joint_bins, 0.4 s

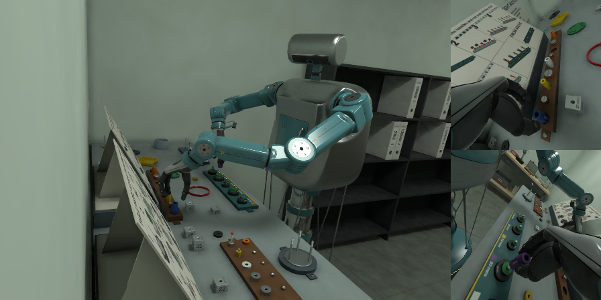R joints 47 65 -61 126 81 -54 -24, 345 -184 109, 0 0 -100, 26 97 0, 15, tips 15 30 124, 24 62 125, 6 59 125. L joints 61 15 -47 56 58 -61 -21, 626 105 90, 0 0 -100, -71 71 0, 45, tips 15 -17 124, 24 -77 125, 6 -78 125. Torso joints 400. Base. Camera 879 1018 514, -40 -88 -26, -91 39 10

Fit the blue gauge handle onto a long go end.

120 124 124 120 121 135 122 1 128 128 128 128 128 128 128 128 128 120 121 128 108 129 145 113 76 128 120 128 128 134 128 128 136 128 128 128 128 128
